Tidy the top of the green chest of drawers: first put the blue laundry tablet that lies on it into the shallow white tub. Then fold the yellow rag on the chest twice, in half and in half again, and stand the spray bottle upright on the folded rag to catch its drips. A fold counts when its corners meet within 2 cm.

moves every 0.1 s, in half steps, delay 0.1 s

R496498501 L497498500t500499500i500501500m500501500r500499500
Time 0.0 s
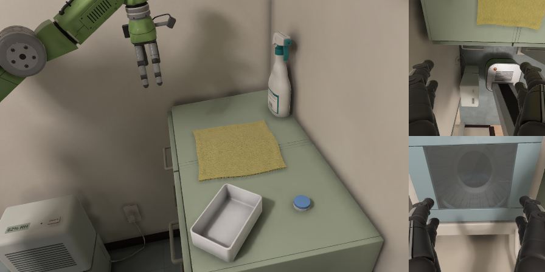C536 R509592246500600500485500599126t518426647i518574647m482574647r482426647e438544273 L453592456500600500515500401126t518574647i518426647m482426647r482574647e390556421

R494498508t500506500i500494500m500494500r500506500 L503498494t500494500i500506500m500506500r500494500
R489496520500500497500t500512500i500489500m500489500r500511500 L511498486500502497500t500489500i500512500m500512500r500488500
R480492539500500494500t500511500i500489500m500489500r500511500 L527496470500504492500t500489500i500511500m500511500r500489500
R469490559500500492500t500509499i500490499m500490499r500510499 L544494454500504486500t500491500i500511500m500511500r500489500
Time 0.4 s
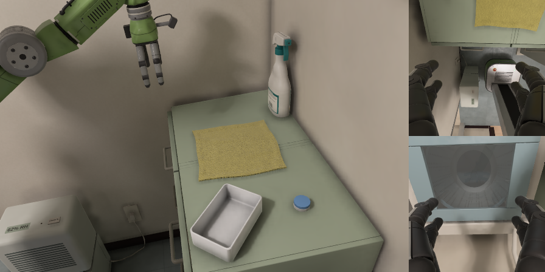C536 R508592248501600500485500599113t518435647i518565647m482565647r482435647e437545274 L455591454501600500514500401113t518565647i518436647m482436647r482564647e390556421

R460486579501502490500t500506500i500489500m500489500r500511500 L558492440500506483500t500494500i500511500m500511500r500489500
R456486594503502489500t500505500i500489500m500489500r500511500 L570492428499506482500t500495500i500511500m500511500r500489500
R453484603503502489500t500505500i500488500m500488500r500512500e440528553 L577490424500508480500t500495500i500511500m500511500r500489500e534522478
R453484606503502489500t500507500i500489500m500489500r500511500 L580490421500508480500t500493500i500511500m500511500r500489500
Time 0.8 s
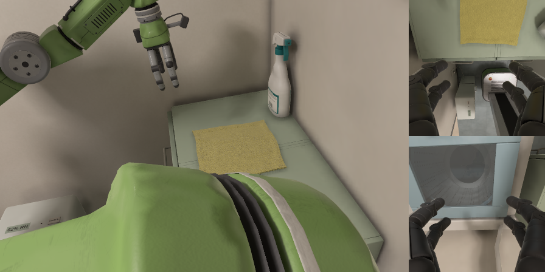C536 R501589265510600500486501599091t518444647i518551647m482551647r482448647e427554283 L468590441512599500510499401091t518556647i518449647m482449647r482551647e394559417

R451484604504502490500t500508500i500489500m500489500r500511500e440518551 L578490420500508480500t500492500i500511500m500511500r500489500e523510486
R453484603504500490500t500508500i500488500m500488500r500512500 L578488420500508477500t500491500i500511500m500511500r500489500
R453484603503500489500t500509500i500488500m500488500r500512500 L577488421500508477500t500491500i500505500m500505500r500495500
R451484604503502489500t500509500i500488500m500488500r500512500 L577490421500508477500t500491500i500505500m500505500r500495500
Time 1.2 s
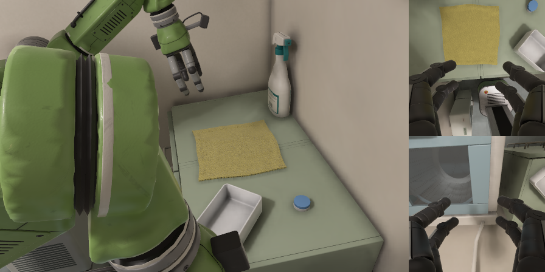C536 R492586286519598501487501599067t518454647i518537647m482537647r482463647e414559293 L485588425525597499504498400068t518546647i518462647m482462647r482538647e400560411

R451484604503502489500t500509500i500488500m500488500r500512500 L580490421500506477500t500492500
R453486603503502489500t500511500i500494500m500494500r500506500e477514525 L580490421500506477500r500498500e547530471
R454486604503502489500t500512500i500495500m500495500r500505500 L580490421500508477500t500499499i500502499m500502499r500498499
R454486604504502487500t500512500i500497500m500497500r500503500 L578490420500508477500t500495499i500509499m500509499r500491499
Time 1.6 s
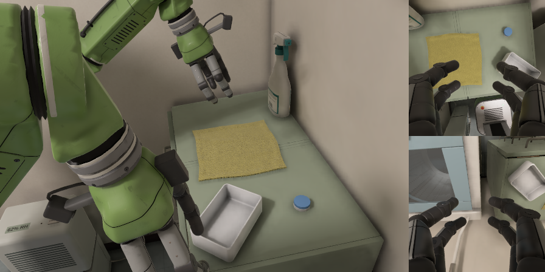C536 R484582307528596502489501599043t518467647i518526647m482526647r482474647e403565302 L502586408538592497499498400056t518537647i518465647m482465647r482535647e408563405

R451486604504500487500t500504499i500491498m500491498r500509498 L578490420500508477500t500498500i500499500m500499500r500501500
R450484603503500489500t500512496i500478492m500478492r500522492 L577488421500508477500r500502500
R453486597503502489500t500503499i500496499m500496499r500504499 L577488421500508477500i500496500m500496500
R460488587501502490500t500500501i500508502m500508502r500492502 L578490423500508477500r500502500
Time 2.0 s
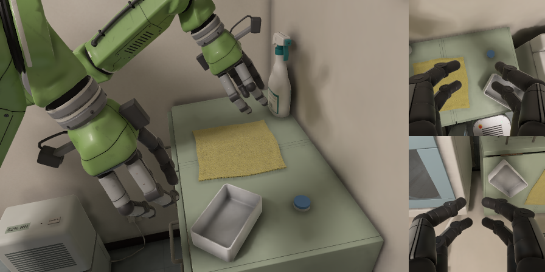C536 R475579328537593503490501600015t518480645i518511643m482511643r482489643e396572309 L519585392550586495493498400053t518535647i518466647m482466647r482534646e416563398

R470492569501500493500 L575492425500506477500
R479494547501500496500r500493502 L568492433500506480500
R487496524503500497500 L551492447500504483500
L533492465499504487500
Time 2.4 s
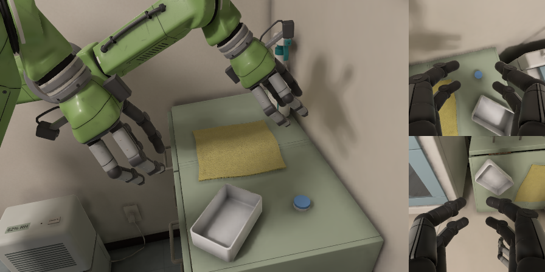C536 R470578341542591503491501600029t518477646i518522646m482522646r482478646e393574315 L534583377560579492488500401053t518535647i518465646m482465646r482535646e423559391

L516496482
hold
L499498501500500497500
hold
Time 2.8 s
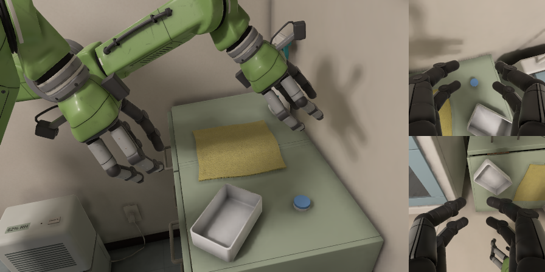C536 R470578341542590504491500600030t518477646i518523646m482523646r482477647e393574315 L538582373563577491486500401053t518535647i518465646m482465646r482535646e425557389

hold
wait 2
L494496500
R496498501
hold
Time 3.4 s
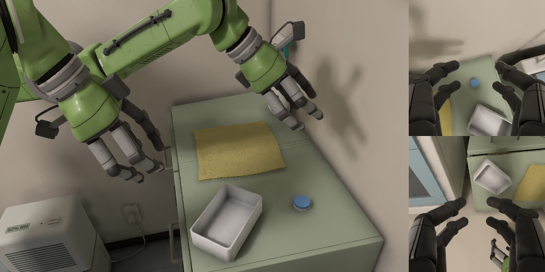C536 R470578341542591504491500600030t518477646i518523646m482523646r482477647e393574315 L538582373564576491486500401054t518535647i518465646m482465646r482535646e424558389

hold
R497498500
R497502500 L497502500
R497510500e506514503 L497510500e504514501
R497522500e506526503 L496524501e504526501
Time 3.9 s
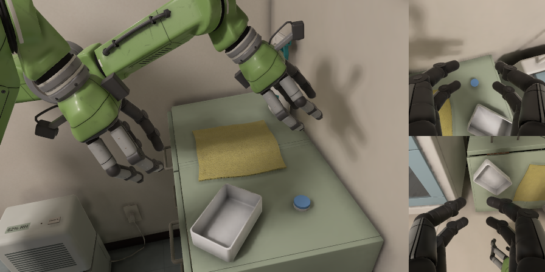C536 R469578342542591504491500600030t518477646i518523646m482523646r482477647e393574315 L537583373564576491486500401054t518535647i518465646m482465646r482535646e424558389

R497534500e504536501 L497536503e503538500
R497544500e504546501 L499544501e503542500
R497556500e503556500 L497554500e503550500
R497558500e503558500 L497558500e500554500
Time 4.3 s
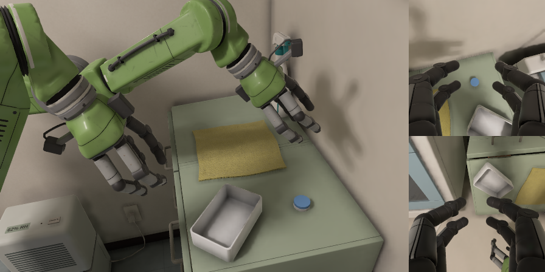C536 R469586342542591504491500600030t518477646i518523646m482523646r482477647e393582315 L537591373564577491486500401054t518535647i518465646m482465646r482535646e424565389

R497552500e503552500 L497552500e503550500
R497548500e504550501 L497548500e503548500
R497546500e504546501 L497542500e503544500
R497546500e504546501 L497546500e503544500
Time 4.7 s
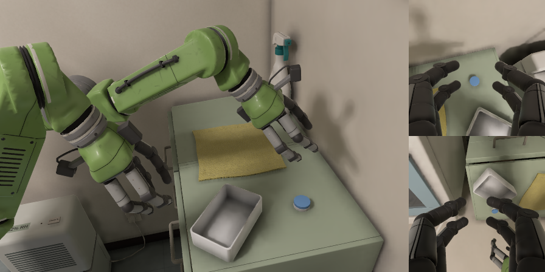C536 R469598341542591504491500600030t518477646i518523646m482523646r482477647e393593315 L537602373564577491486500401054t518535647i518465646m482465646r482535646e424576389

R497544500e504544501 L497542500e503542500
R497542500e504544501 L497542500e503542500
R497542500e504542501 L497540500e503542500
R499540501e504542501 L497540500e503540500
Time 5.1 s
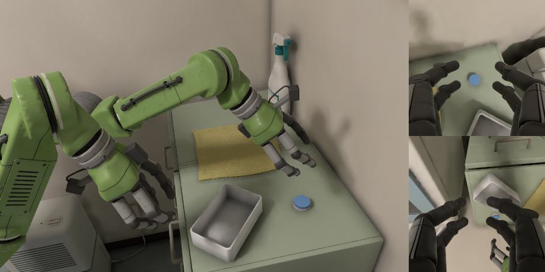C536 R469607341542591504491500600030t518477646i518523646m482523646r482477647e393603315 L537612373564577491486500401054t518535647i518465646m482465646r482535646e424586389

R499540501e504540501 L496538501e503538500
R497538500e504540501 L496538501e501538501
R497538500e503538500 L497538500e503538500
R497536500e503538500 L497538500e503536500
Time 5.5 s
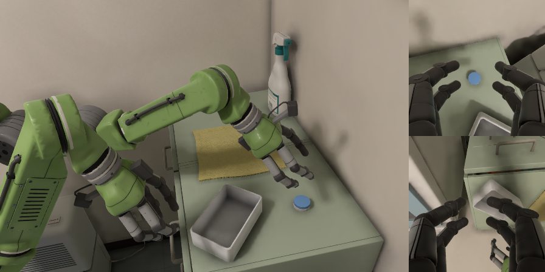C536 R469615342542591504491500600030t518477646i518523646m482523646r482477647e393611315 L537620373564577491486500401054t518535647i518465646m482465646r482535646e424594389

R497534500e504536501 L497532500e503534500
R497528500e504532501 L497528500e503532500
R497518500e507522501 L499518501e506524500
Re504508501
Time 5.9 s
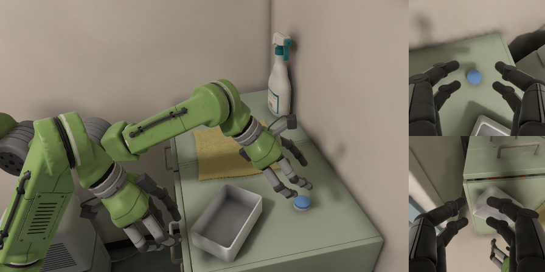C536 R469622342542591504491500600030t518477646i518523646m482523646r482477647e393618315 L537627373564576491486500401054t518535647i518465646m482465646r482535646e424602389

Re504502501 Le503502500
R497500500
hold
hold
